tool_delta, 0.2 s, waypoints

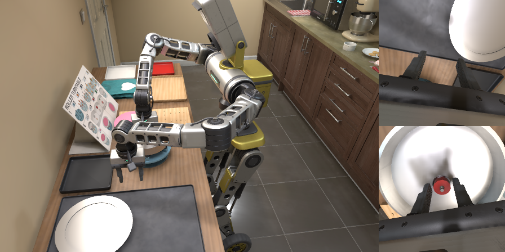R -193 816 997, 0 100 0, -97 0 -26, 41. L -206 757 694, -1 100 0, -99 -1 -12, 60. Base. Camera 921, 0 60 80, 100 0 0

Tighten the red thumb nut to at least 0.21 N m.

R498500500500500431500 L499500499500500500500 B500500500
